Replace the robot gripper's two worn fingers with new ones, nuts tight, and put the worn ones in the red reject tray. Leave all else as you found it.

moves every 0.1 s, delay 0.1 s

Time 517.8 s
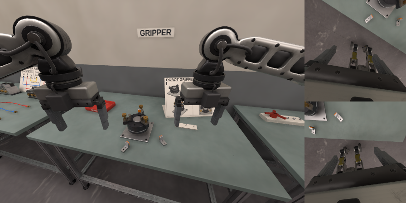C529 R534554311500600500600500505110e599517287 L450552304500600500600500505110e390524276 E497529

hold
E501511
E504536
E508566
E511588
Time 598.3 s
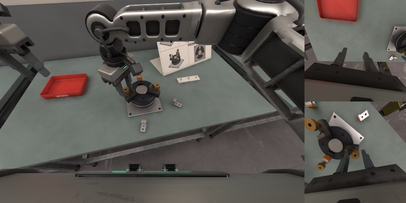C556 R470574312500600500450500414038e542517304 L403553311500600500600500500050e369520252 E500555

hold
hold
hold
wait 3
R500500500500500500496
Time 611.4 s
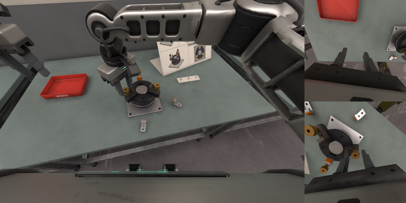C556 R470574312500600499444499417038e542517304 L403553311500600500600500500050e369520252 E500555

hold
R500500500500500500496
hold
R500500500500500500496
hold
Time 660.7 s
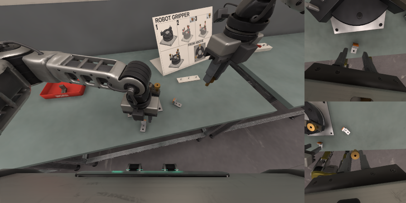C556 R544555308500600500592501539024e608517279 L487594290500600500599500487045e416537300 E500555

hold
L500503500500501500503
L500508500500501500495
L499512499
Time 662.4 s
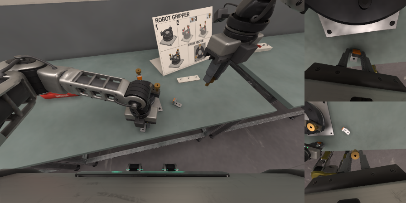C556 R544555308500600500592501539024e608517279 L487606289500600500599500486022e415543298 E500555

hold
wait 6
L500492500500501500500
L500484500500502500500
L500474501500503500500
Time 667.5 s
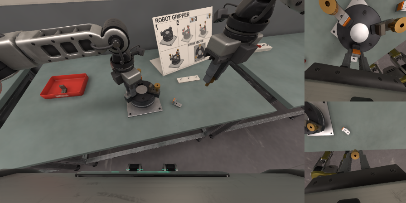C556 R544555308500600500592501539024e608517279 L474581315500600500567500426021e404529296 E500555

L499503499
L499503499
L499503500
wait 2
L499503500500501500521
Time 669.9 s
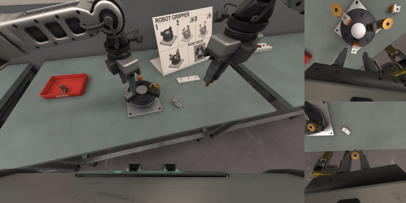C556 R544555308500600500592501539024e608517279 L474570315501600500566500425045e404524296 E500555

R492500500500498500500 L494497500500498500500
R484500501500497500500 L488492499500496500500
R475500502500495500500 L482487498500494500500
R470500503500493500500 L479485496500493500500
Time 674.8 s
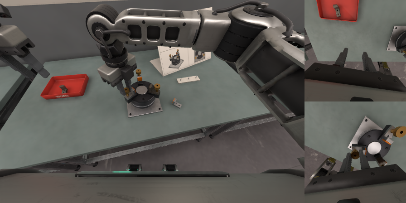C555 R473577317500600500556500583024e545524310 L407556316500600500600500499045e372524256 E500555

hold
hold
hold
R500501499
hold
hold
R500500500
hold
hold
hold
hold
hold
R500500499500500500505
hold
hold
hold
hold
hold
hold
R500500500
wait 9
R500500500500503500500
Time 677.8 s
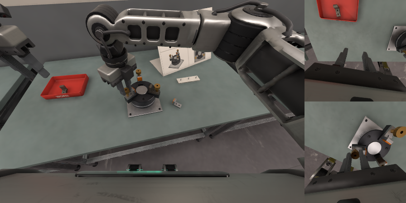C555 R473577317500600500556500583024e545524310 L407556316500600500600500499045e372524256 E500555

R500500500500509500500
R500500500500513500500
R500500500500515500500
R500500500500516500500
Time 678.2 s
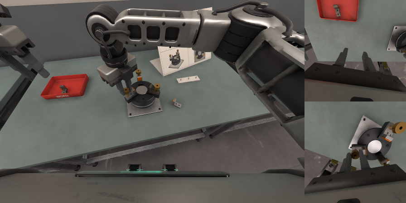C555 R473577317500600500565500576024e545524310 L407556316500600500600500499045e372524256 E500555

R500500500500516500500
R500500500500516500500
R500500500500515500500
R500500500500515500500
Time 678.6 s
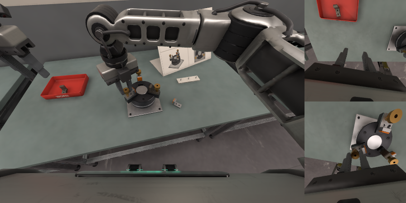C555 R473577317500600500581500559024e545524310 L407556316500600500600500499045e372524256 E500555

R500500500500516500500
R500500500500516500500
R500500500500515500500
R500500500500515500500
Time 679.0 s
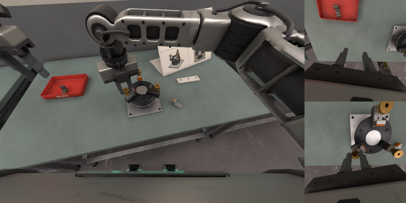C555 R473577317500600500592500538024e545524310 L407556316500600500600500499045e372524256 E500555

R500500500500515500500
R500500500500516500500
R500500500500516500500
R500500500500515500500
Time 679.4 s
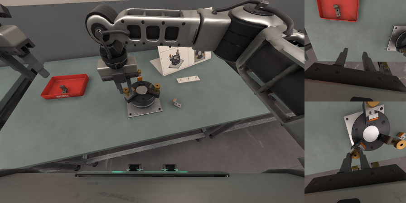C555 R473577317500600500599500516024e545524310 L407556316500600500600500499045e372524256 E500555

R500500500500515500500
R500500500500512500500
R500500500500506500500
R500500500500502500500
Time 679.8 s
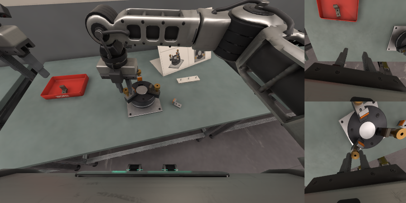C555 R473577317500600500600500495024e545523310 L407556316500600500600500499045e372524256 E500555

hold
hold
R500500500500507500500
R500500500500521500500
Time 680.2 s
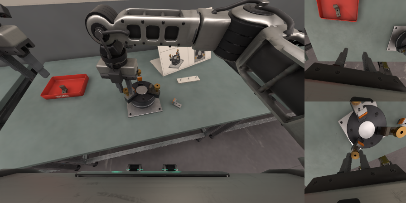C555 R473577317500600500600500493024e545523310 L407556316500600500600500499045e372524256 E500555

R500500500500533500500
R500500500500537500500
R500500500500537500500
R500500500500537500500
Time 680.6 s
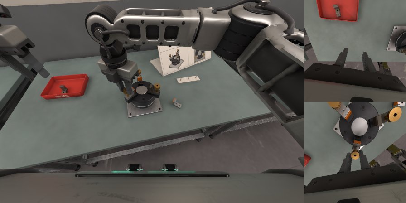C555 R473577317500600500588500453024e545523310 L407556316500600500600500499045e372524256 E500555

R500500500500538500500
R500500500500538500500
R500500500500538500500
R500500500500537501500
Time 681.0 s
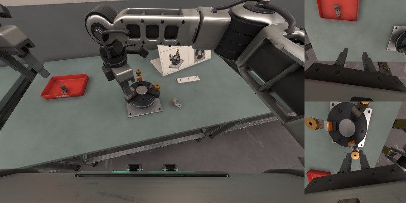C555 R473577317500600500550500414024e545523310 L407556316500600500600500499045e372524256 E500555

R500500500500537501500
R500500500500538500500
R500500500500538500500
R500500500500537500500
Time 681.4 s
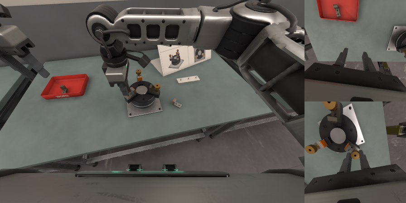C555 R473577317500600500497500400024e545522310 L407556316500600500600500499045e372524256 E500555

R500500500500537500500
R500500500500538500500
R500500500500538500500
R500500500500537500500
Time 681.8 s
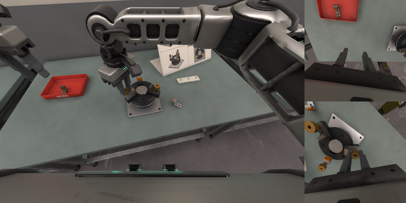C555 R473577317500600500444500417024e545522310 L407556316500600500600500499045e372524256 E500555

R500500500500537500500
R500500500500538500500
R500500500500538500500
R500500500500537500500
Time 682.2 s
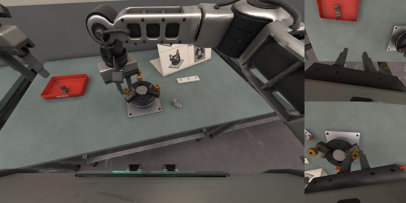C555 R473577317500600500409500459024e545521310 L407556316500600500600500499045e372524256 E500555

R500500500500537500500
R500500500500538500500
R500500500500538500500
R500500500500537500500
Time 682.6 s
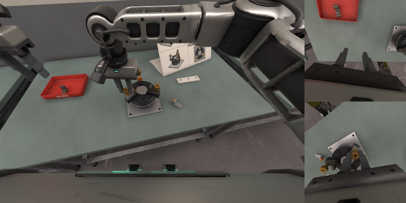C555 R473577317500600500401500514024e545520309 L407556316500600500600500499045e372524256 E500555

R500500500500537500500
R500500500500538500500
R500500500500538500500
R500500500500537500500
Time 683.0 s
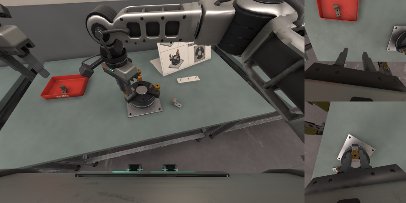C555 R473577317500600500423500564024e545519309 L407556316500600500600500499045e372524256 E500555

R500500500500530500500
R500500500500516500500
hold
hold
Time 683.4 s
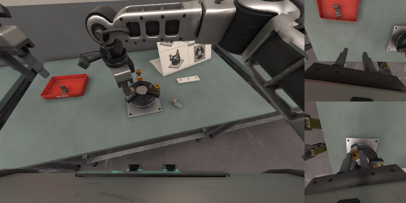C555 R473577318500600500456500590024e545518309 L407556316500600500600500499045e372524256 E500555

R500500500500500500514
hold
hold
hold
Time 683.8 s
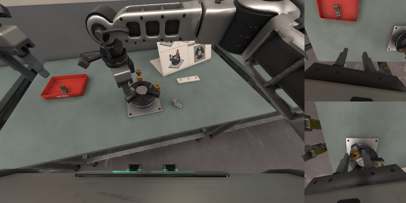C555 R473577317500600500456500590038e545518309 L407556316500600500600500499045e372524256 E500555

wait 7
R500500500500494500500
R500500500500482500500
R500500500500473500500
R500500500500469500500
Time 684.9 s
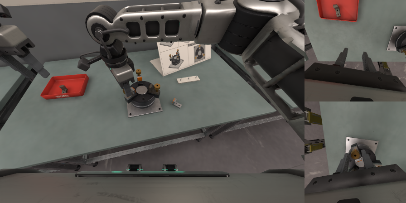C555 R473577317500600500441500581038e545519309 L407556316500600500600500499045e372524256 E500555

R500500500500469500500
R500500500500469500500
R500500500500469500500
R500500500500469500500
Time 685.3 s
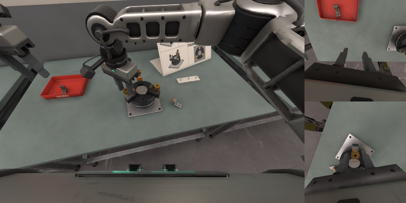C555 R473577317500600500411500546038e545519309 L407556316500600500600500499045e372524256 E500555

R500500500500469500500
R500500500500469500500
R500500500500469500500
R500500500500469500500
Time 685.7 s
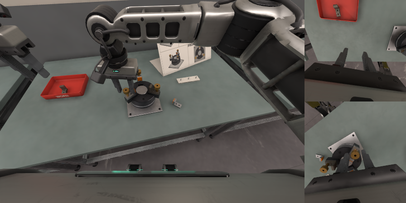C555 R473577317500600500400500501038e545520309 L407556316500600500600500499045e372524256 E500555

R500500500500469500500
R500500500500469500500
R500500500500469500500
R500500500500469500500
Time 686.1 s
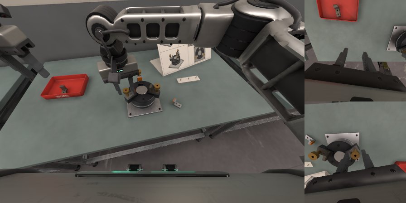C555 R473577317500600500410500456038e545521310 L407556316500600500600500499045e372524256 E500555

R500500500500469500500
R500500500500468500500
R499500500500468500500
R499500500500469500500
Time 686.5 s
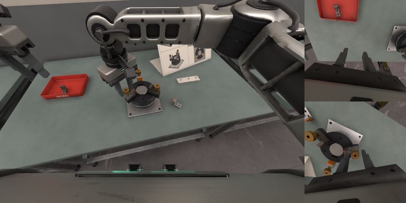C555 R473577317500600500440500420038e545521310 L407556316500600500600500499045e372524256 E500555

R500500500500469500500
R500500500500469500500
R500500500500469500500
R500500500500469500500
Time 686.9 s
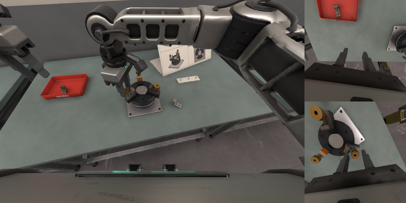C555 R473577317500600500482500402038e545522310 L407556316500600500600500499045e372524256 E500555

R500500500500469500500
R500500500500469500500
R500500500500469500500
R500500500500475500500
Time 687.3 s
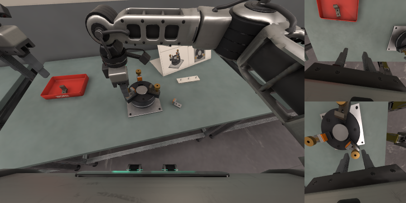C555 R473577317500600500528500404038e545522310 L407556316500600500600500499045e372524256 E500555

R501500500500487500500
hold
hold
hold
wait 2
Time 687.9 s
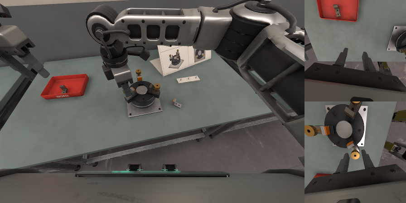C555 R474577317500600500544500410038e545523310 L407556316500600500600500499045e372524256 E500555

hold
R500500500500500500496
hold
R500500500500500500496
hold
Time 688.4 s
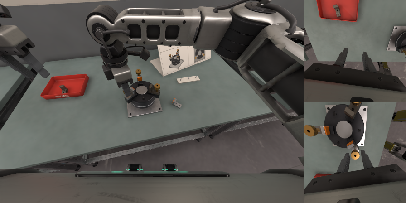C555 R474577317500600500544500410030e545523310 L407556316500600500600500499045e372524256 E500555

R500500500500500500496
hold
R500500500500500500496
hold
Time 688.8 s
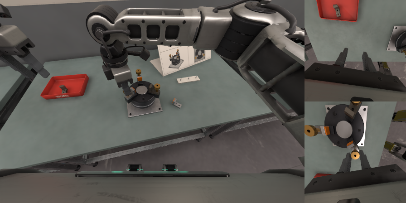C555 R473577317500600500544500410024e545523310 L407556316500600500600500499045e372524256 E500555

R500500500500500500496
hold
R500500500500500500496
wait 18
R500500500500507500500
R500500500500523500500
R500500500500536500500
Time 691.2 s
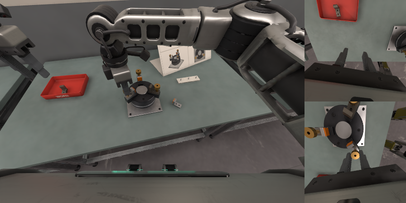C555 R473577317500600500536500407024e545523310 L407556316500600500600500499045e372524256 E500555

R500500500500540500500
R500500500500540500500
R500500500500540500500
R500500500500540500500
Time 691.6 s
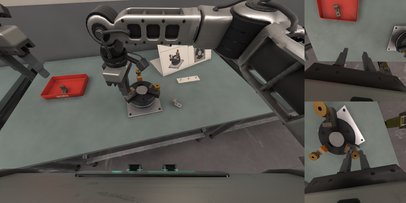C555 R473577317500600500479500402024e545522310 L407556316500600500600500499045e372524256 E500555

R500500500500540500500
R500500500500540500500
R500500500500540500500
R500500500500540500500
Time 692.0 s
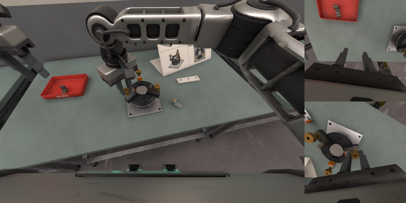C555 R473577317500600500427500431024e545521310 L407556316500600500600500499045e372524256 E500555

R500500500500540500500
R500500500500541500500
R500500500500541500500
R500500500500540500500
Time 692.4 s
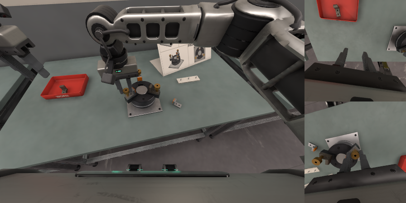C555 R473577317500600500401500484024e545521309 L407556316500600500600500499045e372524256 E500555

R500500500500540500500
R500500500500540500500
R500500500500540500500
R500500500500540500500
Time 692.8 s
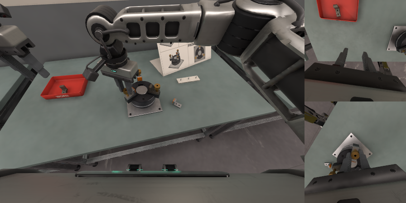C555 R473577317500600500409500542024e545520309 L407556316500600500600500499045e372524256 E500555

R500500500500540500500
R500500500500540500500
R500500500500533500500
R500500500500518500500
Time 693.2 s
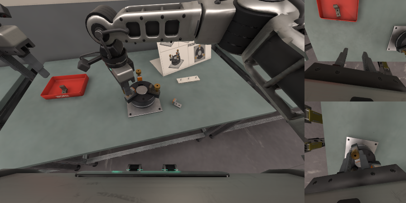C555 R473577317500600500448500585024e545519309 L407556316500600500600500499045e372524256 E500555

hold
hold
R500500500500500500514
hold
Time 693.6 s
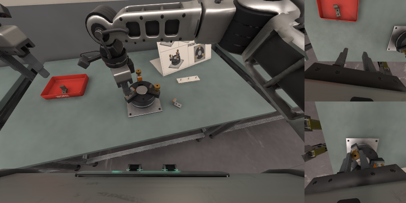C555 R473577317500600500456500590027e545518309 L407556316500600500600500499045e372524256 E500555

hold
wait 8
R500500500500494500500
R500500500500482500500
R500500500500473500500
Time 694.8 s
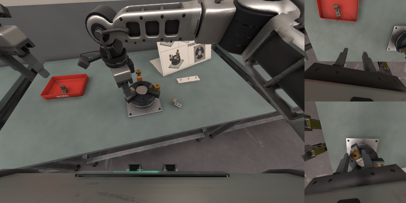C555 R473577317500600500453500589038e545518309 L407556316500600500600500499045e372524256 E500555

R500500500500469500500
R500500500500469500500
R500500500500469500500
R500500500500469500500
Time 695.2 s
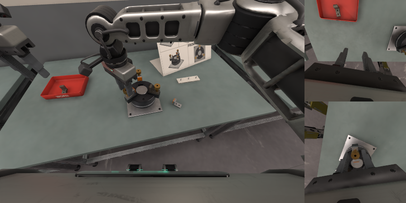C555 R473577317500600500417500556038e545519309 L407556316500600500600500499045e372524256 E500555

R500500501500469500500
R500500501500469500500
R501500500500469500500
R501500499500469500500
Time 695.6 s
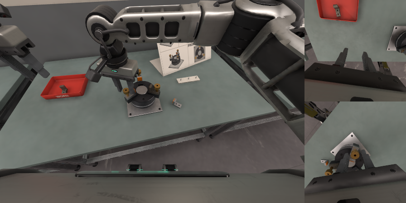C555 R473577318500600500402500519038e545520309 L407556316500600500600500499045e372524256 E500555

R500500500500469500500
R500500500500469500500
R500500500500469500500
R500500500500469500500
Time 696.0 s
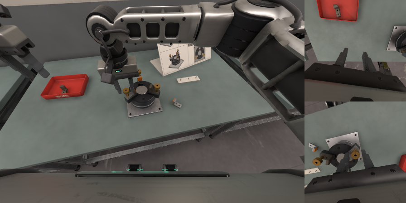C555 R473577317500600500404500473038e545521309 L407556316500600500600500499045e372524256 E500555

R500500500500469500500
R499500500500468500500
R499500499500468500500
R500500500500469500500
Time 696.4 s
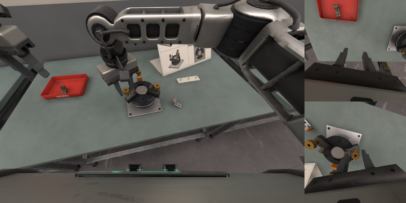C555 R473577317500600500431500428038e545521310 L407556316500600500600500499045e372524256 E500555

R500500500500469500500
R500500500500469500500
R500500500500469500500
R500500500500469500500
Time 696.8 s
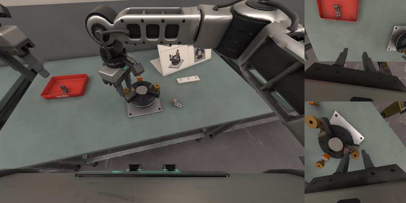C555 R473577317500600501465501406038e545522310 L407556316500600500600500499045e372524256 E500555

R501500500500469500500
R500500500500469500500
R500500501500469500500
R500500500500469500500
